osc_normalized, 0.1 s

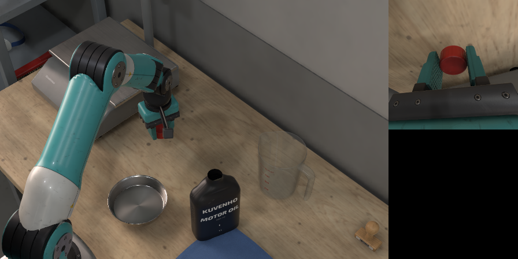R 698 94 71, 0 0 -100, -96 28 0, 39. Camera 35 -784 1317, 44 49 -75, 73 -68 -2

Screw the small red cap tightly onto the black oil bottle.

[-0.017, -0.066, 0.146, -0.004, -0.012, 0.124, 0.39]
